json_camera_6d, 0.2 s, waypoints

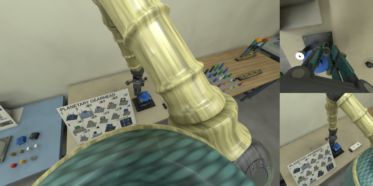R -17 -6 837, 0 60 80, 9 -80 60, 21. Base. Head -21 53. Camera 792, 0 -60 -80
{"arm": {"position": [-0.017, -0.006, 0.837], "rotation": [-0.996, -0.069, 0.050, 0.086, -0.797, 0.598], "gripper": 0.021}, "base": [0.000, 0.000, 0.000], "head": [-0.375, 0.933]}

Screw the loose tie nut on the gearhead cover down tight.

{"arm": {"position": [-0.017, -0.006, 0.837], "rotation": [-0.982, 0.151, -0.113, -0.188, -0.785, 0.590], "gripper": 0.032}, "base": [0.000, 0.000, 0.000], "head": [-0.374, 0.932]}
